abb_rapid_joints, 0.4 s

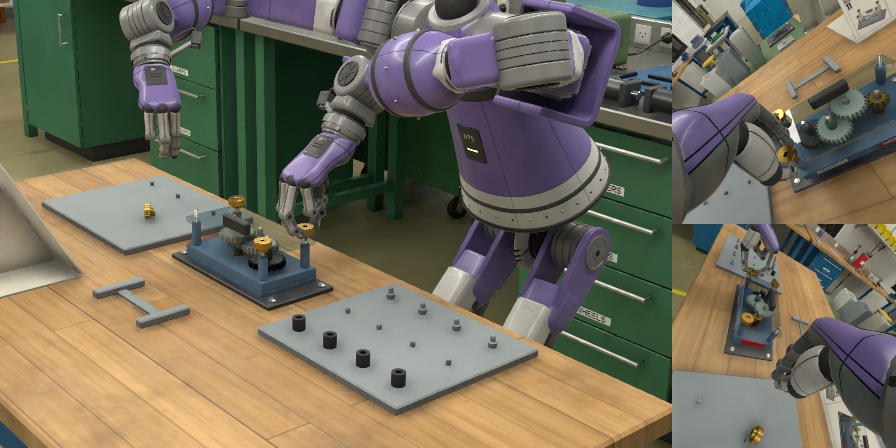R joints 138 64 -110 98 121 -57 -40, 514 -227 144, 0 0 -100, 42 91 0, 0, tips 15 43 123, 23 50 125, 6 50 125, -10 40 63. L joints 137 38 -114 128 57 -76 102, 474 89 96, 0 0 -100, -100 -9 0, 19, tips 15 -30 124, 24 -63 125, 7 -63 125, -10 -41 57. Torso joints 403. Base. Camera 1408 1311 662, -59 -73 -34, -78 63 1
T_ROB_R: MoveAbsJ [137.8,63.8,-109.5,98.4,121.1,-56.7,-40.0], vmax, fine, tool0;
T_ROB_R: g_MoveTo 0.0;
T_ROB_R: Set_thumb [14.8,43.3,123.5];
T_ROB_R: Set_index [23.0,50.3,125.1];
T_ROB_R: Set_middle [5.8,49.9,124.6];
T_ROB_R: Set_ring [-9.8,40.4,62.8];
T_ROB_L: MoveAbsJ [137.5,38.5,-114.0,128.4,56.7,-76.2,102.2], vmax, fine, tool0;
T_ROB_L: g_MoveTo 18.8;
T_ROB_L: Set_thumb [15.4,-29.7,123.8];
T_ROB_L: Set_index [23.8,-63.4,125.4];
T_ROB_L: Set_middle [6.6,-63.5,124.9];
T_ROB_L: Set_ring [-10.0,-41.5,57.0];
Set_torso [403.5];
Set_base [0.0,0.0,0.0];

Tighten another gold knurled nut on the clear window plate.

T_ROB_R: g_MoveTo 11.8;
T_ROB_R: Set_thumb [15.0,19.6,127.3];
T_ROB_R: Set_index [21.7,84.7,128.8];
T_ROB_R: Set_middle [4.1,36.2,96.8];
T_ROB_R: Set_ring [-9.8,40.4,62.9];
T_ROB_L: g_MoveTo 3.6;
T_ROB_L: Set_thumb [15.5,-37.9,121.6];
T_ROB_L: Set_index [22.8,-58.3,124.1];
T_ROB_L: Set_middle [6.5,-59.2,123.1];
T_ROB_L: Set_ring [-10.0,-42.5,55.8];
Set_base [0.1,0.1,0.0];
